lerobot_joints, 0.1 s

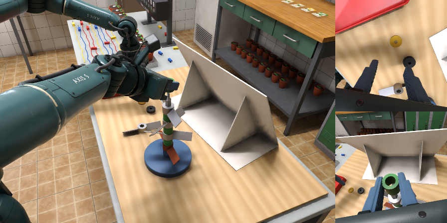R joints 106 1 -112 83 48 -29 -106, 564 185 303, 60 63 -50, 73 -69 0, 26. L joints 94 72 -114 79 -77 66 77, 459 480 115, 5 -13 -99, 96 -28 9, 47. Torso joints 507. Camera 525 -356 656, 5 77 -63, 100 -6 0
{"right_j1.pos": 105.9, "right_j2.pos": 1.4, "right_j3.pos": -112.4, "right_j4.pos": 83.3, "right_j5.pos": 47.8, "right_j6.pos": -28.5, "right_j7.pos": -106.2, "right_grip.pos": 23, "left_j1.pos": 93.6, "left_j2.pos": 71.8, "left_j3.pos": -113.9, "left_j4.pos": 79.2, "left_j5.pos": -77.1, "left_j6.pos": 66.4, "left_j7.pos": 77.1, "left_grip.pos": 43, "t1.pos": 506.6}

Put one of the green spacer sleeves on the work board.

{"right_j1.pos": 105.9, "right_j2.pos": 7.1, "right_j3.pos": -111.9, "right_j4.pos": 88.9, "right_j5.pos": 44.1, "right_j6.pos": -32.4, "right_j7.pos": -102.7, "right_grip.pos": 0, "left_j1.pos": 95.7, "left_j2.pos": 74.8, "left_j3.pos": -111.3, "left_j4.pos": 82.3, "left_j5.pos": -75.2, "left_j6.pos": 69.6, "left_j7.pos": 68.0, "left_grip.pos": 41, "t1.pos": 506.6}
